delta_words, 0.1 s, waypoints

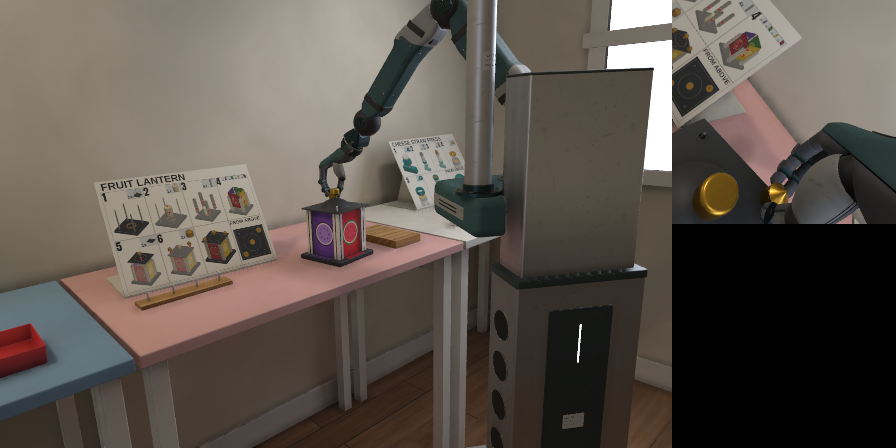R -22 263 1458, -2 100 5, -81 -5 59, 17, tips 15 29 124, 21 62 125, 4 61 125. Base. Camera 437, -1 24 97, 100 4 0

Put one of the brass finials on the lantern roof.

R right 1 tipaway 0 close 15t500507498i499495498m500498499 B500500500
